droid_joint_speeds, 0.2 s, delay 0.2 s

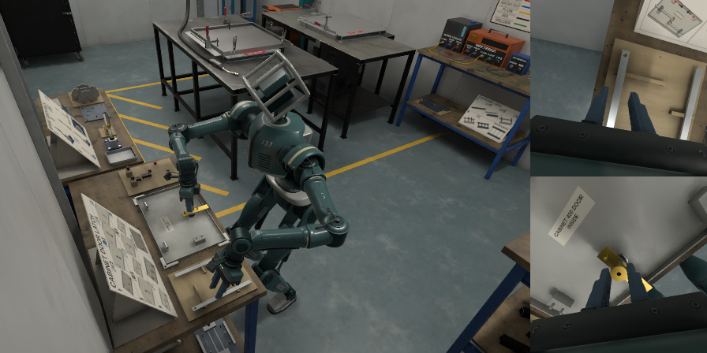R joints 83 15 -79 93 -97 99 113, 440 -5 57, 1 0 -100, -59 -81 0, 25. L joints 84 71 -81 96 -101 70 25, 534 408 67, 41 -1 -91, -2 -100 0, 31. Torso joints 338. Base. Camera 813 1014 1055, -46 -64 -62, -83 55 5

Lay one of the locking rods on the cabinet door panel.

[-0.01, -0.01, 0.01, 0.00, -0.01, 0.01, 0.33, 1.00, 0.00, 0.00, 0.00, 0.00, 0.00, 0.00, 0.00, 0.72, 0.000, 0.000, 0.000, 0.00]
